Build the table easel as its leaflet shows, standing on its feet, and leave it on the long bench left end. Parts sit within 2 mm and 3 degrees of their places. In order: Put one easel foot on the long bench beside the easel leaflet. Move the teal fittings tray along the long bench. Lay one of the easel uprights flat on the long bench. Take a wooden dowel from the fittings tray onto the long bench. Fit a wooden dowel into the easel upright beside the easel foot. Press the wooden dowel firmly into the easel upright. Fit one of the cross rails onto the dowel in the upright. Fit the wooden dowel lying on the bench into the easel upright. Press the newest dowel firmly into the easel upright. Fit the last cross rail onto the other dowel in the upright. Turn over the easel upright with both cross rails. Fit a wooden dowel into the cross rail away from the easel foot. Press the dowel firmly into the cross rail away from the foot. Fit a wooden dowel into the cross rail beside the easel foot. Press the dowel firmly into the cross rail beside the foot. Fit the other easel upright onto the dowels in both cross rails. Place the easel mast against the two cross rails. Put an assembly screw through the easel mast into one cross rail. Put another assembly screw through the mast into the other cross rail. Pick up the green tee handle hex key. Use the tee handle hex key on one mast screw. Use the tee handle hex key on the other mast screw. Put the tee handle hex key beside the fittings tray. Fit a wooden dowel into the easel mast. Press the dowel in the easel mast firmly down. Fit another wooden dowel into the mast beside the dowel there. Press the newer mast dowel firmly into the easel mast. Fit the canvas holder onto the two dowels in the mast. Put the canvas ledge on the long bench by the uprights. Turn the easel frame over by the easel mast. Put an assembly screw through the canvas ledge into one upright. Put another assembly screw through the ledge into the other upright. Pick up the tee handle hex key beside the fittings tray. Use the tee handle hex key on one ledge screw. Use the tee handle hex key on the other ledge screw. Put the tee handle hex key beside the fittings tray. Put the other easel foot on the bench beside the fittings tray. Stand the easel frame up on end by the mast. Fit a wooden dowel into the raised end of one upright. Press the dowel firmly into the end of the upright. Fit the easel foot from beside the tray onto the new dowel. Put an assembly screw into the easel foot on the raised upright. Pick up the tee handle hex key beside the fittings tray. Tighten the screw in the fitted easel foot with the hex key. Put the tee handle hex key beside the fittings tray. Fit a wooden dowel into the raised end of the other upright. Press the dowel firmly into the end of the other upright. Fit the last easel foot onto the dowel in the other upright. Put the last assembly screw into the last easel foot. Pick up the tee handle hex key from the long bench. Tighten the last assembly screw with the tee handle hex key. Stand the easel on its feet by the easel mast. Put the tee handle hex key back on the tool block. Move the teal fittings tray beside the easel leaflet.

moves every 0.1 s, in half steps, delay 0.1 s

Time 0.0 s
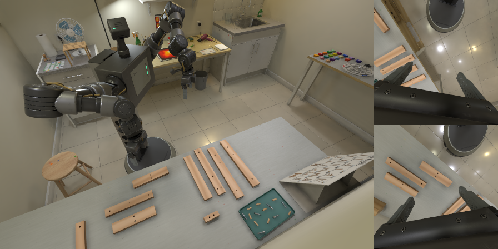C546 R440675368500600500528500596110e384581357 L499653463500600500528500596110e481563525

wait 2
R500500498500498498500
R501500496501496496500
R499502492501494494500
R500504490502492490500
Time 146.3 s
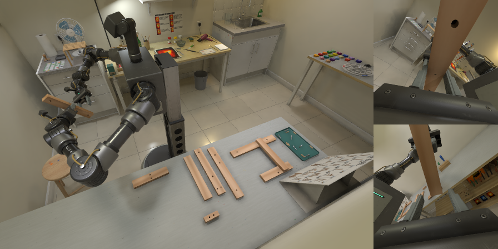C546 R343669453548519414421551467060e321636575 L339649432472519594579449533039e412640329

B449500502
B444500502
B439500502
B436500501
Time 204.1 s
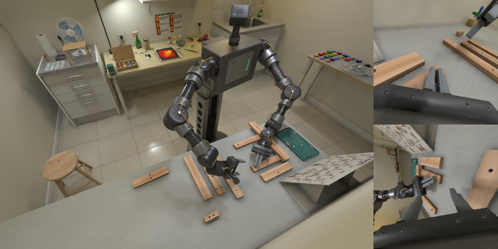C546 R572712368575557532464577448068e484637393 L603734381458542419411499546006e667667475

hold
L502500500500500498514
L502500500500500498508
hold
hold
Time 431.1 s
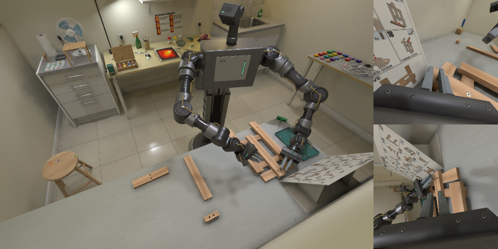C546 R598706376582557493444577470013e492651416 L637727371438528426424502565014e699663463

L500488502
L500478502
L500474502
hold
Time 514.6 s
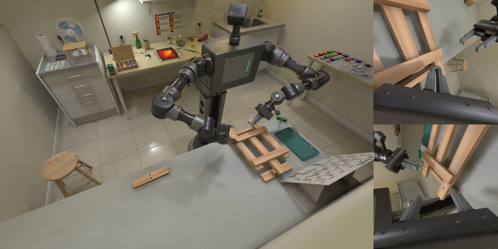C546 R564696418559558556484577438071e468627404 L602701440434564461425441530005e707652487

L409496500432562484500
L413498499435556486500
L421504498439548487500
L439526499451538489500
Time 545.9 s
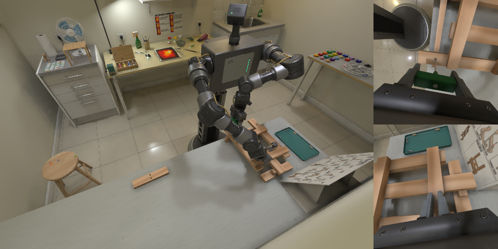C546 R615718388557576531548500412012e526631394 L575701441499600498524499403075e631604446

L503506496502548498500
L503506494502570498500
L501508494502594498500e485480505
L501510494500608500500e482476507
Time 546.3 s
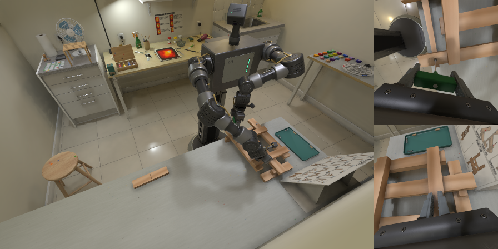C546 R615718388557576531548499412012e526631394 L575701440499600500484499401075e629601447

L501510494500614500500e483484505
L501510494500614500500e492502501
L501510494500614500500e492508499
L499510496500614500500e494514497
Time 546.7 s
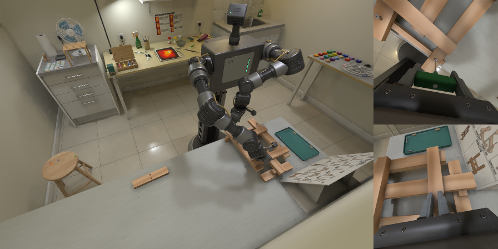C546 R615718388557576530548499412012e526632394 L575701440499600501421499439075e628599447

L499510496500614498500e488510498
L498510498500612498500e488512498
L498510498500612500500e490502500
L498510498500614500500e492508499
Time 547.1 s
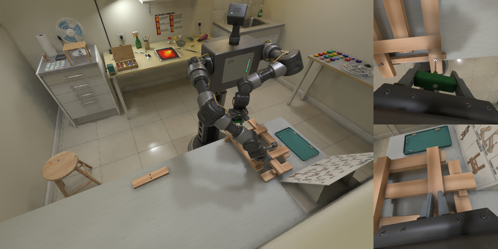C546 R615718388557576530548499412012e526631394 L575701439500600502400500502075e626600447

L498510498500614500500e490502500
L500510498500614500500e496512497
L500510500500614500500e494506499
L500510500500614500500e494506499
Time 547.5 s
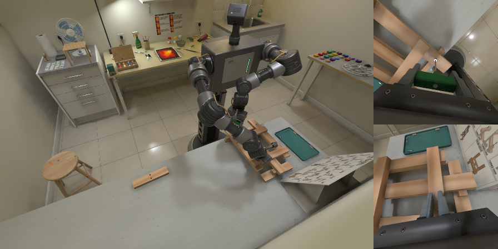C546 R615718388557576530548499412012e526631394 L574702439502600501429500570075e625600447

L500510500500612500500e496504499
L502510500502612500500e498504500
L502510500502614500500e502504498
L504510501500614500500e498502500
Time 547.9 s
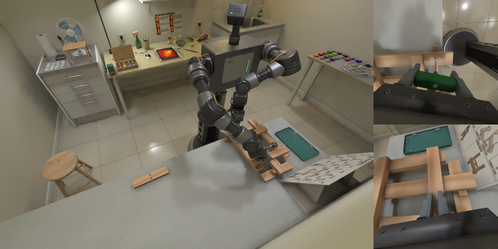C546 R615718388557576530548499412012e526632394 L574702440503600501506499600075e624600448

L504510503500614500500e500500500
L504510501500614500500e500498500
L506510501502614500500e498496502
L506510499502614500500e500494502
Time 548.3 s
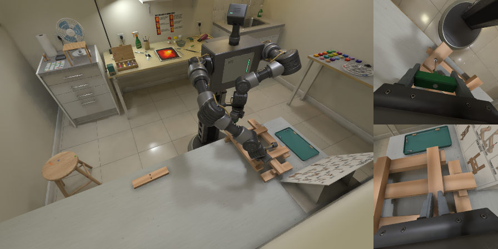C546 R615718388557576530548499412012e526631394 L574702441502600499567500574075e624599448

L506510499502606500500e500494502
L504510499502572500500
hold
hold
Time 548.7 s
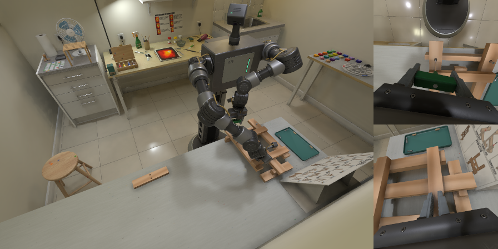C546 R615718388557576530548499412012e526631394 L574702441501600498599499517075e624597448

hold
L502506500500500500500
L502500500500498500500
L502494500
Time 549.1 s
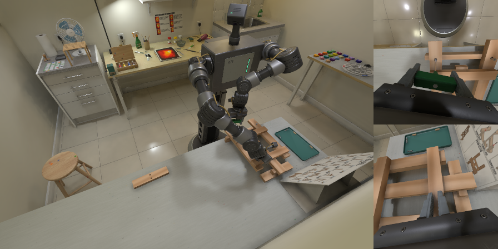C546 R615718388557576531548500412012e526631394 L574702441501600498599499515075e624597448

L502490498502492498500
L500492498502456500500
L500498498500414500500
L499500496500388500500
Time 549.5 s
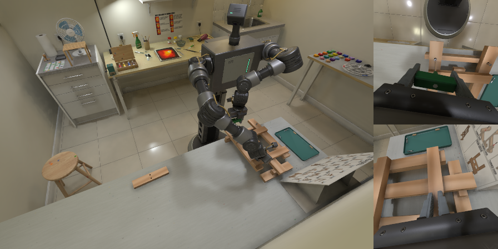C546 R615718388557576531548500412012e526631394 L574700441501600499591499542075e625597448

L499500496500382500500
L499500494500382500500
L499500494498382500500
L501500494498382500500
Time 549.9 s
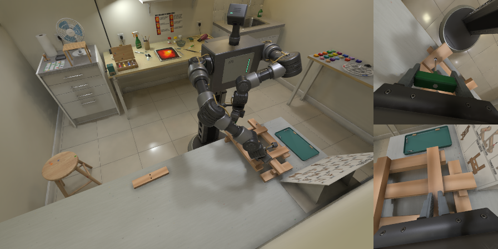C546 R615718388557576531548500412012e526631394 L574700440502600500532499595075e627603447

L501500494498382500500
L503502494500382500500
L501500494500384500500e507512497
L503500496500384500500e506502499
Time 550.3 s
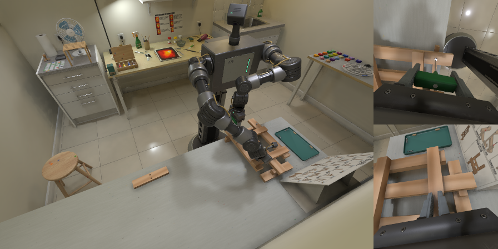C546 R615718388557576531548500412012e526631394 L574700439502600501453500588075e629608445

L503500496498384500500e508498499
L505502497498382500500e504496501
L507502497500382500500
L507500497500384500500e510500500
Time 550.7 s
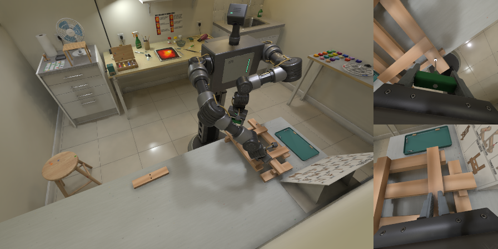C546 R615718388557576531548500412012e526631394 L574700439501600501407501536075e629608446

L506500499500384502500e506498501
L504500501500382500500
L504502501500380500500e508498499
L504502501500382500500
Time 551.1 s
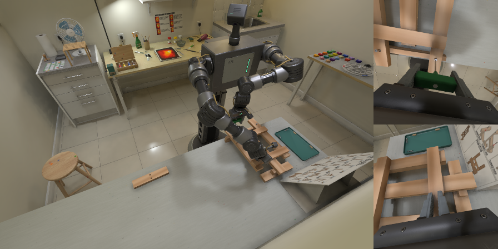C546 R615718388557576531548500412012e526631394 L575700440499600501414500448075e632608445

L504500501500382500500e508500499
L502500502500382500500e502496500
L504500501500382500500
L502500502500382500500e502496500
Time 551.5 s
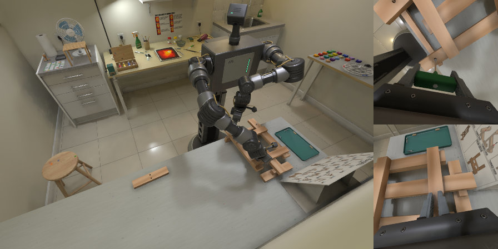C546 R615718388557576531548500412012e526631394 L575700440499600500469500405075e632608445

L502502502500384500500e496494501
L502500502500382500500
L500500502500388500500e496492501
L500500500500426500500
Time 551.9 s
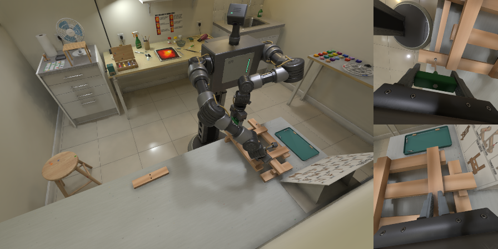C546 R615718388557576531548500412012e526631394 L575700441499600499555499416075e632608445

hold
L500500498500494500500
L502500498
hold
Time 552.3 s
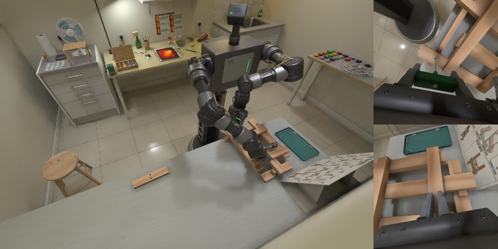C546 R615718388557576531548500412012e526631394 L575700441500600499566499425075e631607446

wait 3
L503502496
hold
L503502496
hold
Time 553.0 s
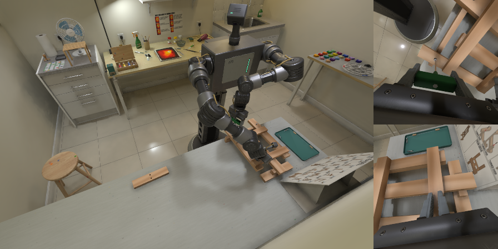C546 R615718388557576531548500412012e526631394 L575701441500600499566499425075e631607446

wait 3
L500502498500500502500
L500504498
L502506498
L502508498
L502510498500506500500
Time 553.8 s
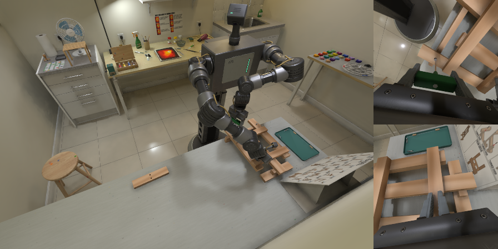C546 R615718388557576531548500412012e526631394 L575701441499600498566499425075e632608445

L503508496500544500500e491488503
L503504494500586498500
L503504494500614498500
L503504494500620500500
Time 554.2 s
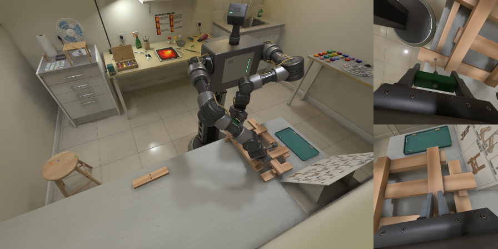C546 R615718388557576531548500412012e526631394 L575702440499600499543500410075e631606446

L503504494500620500500e489474506
L503506494498620500500
L501506494498622500500
L501508492498622500500
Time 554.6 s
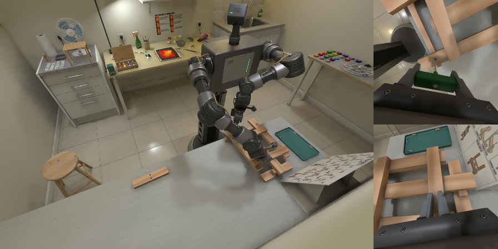C546 R615718388557576531548500412012e526631394 L575702440498600500465500406075e629601447

L499508492500620498500e486496501
L499508494498620500500e494514497
L499508496498620500500e492508499
L499508496498622500500e492508499
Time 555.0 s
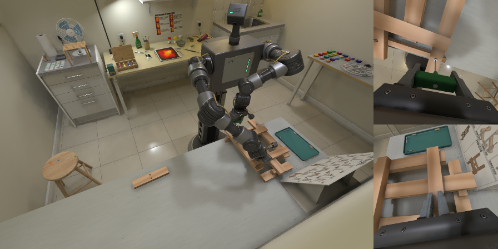C546 R615718388557576530548499412012e526631394 L575702439499600502408500461075e628600447

L499508496498620500500e490502500
L498508498498620500500e492508499
L498508498498620500500e490502500
L498508498498622500500e494508499
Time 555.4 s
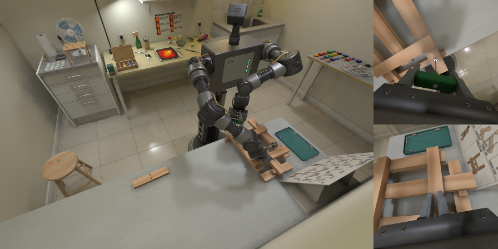C546 R615718388557576530548499412012e526631394 L574702439501600502413500549075e625600447

L500508498500620502500e494500501
L500508498500622502500e496496501
L500508500500622502500e494498501
L500508500498622500500e496504499
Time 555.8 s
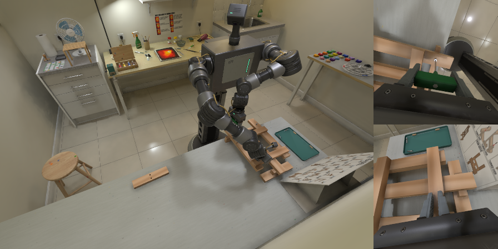C546 R615718388557576530548499412012e526631394 L574702440501600502466499594075e625600447

L500508500498620500500e496504499
L502508500500620500500e498502500
L502510500500622502500e500500500
L502510500500624502500e502498500
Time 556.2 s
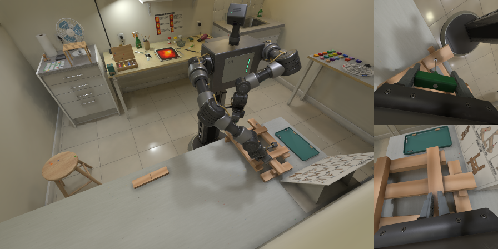C546 R615718388557576530548499412012e526631394 L574702440502600500544499590075e624600448

L502510500500622500500e498496502
L502510498500614500500e498496502
L502510498500576500500
hold
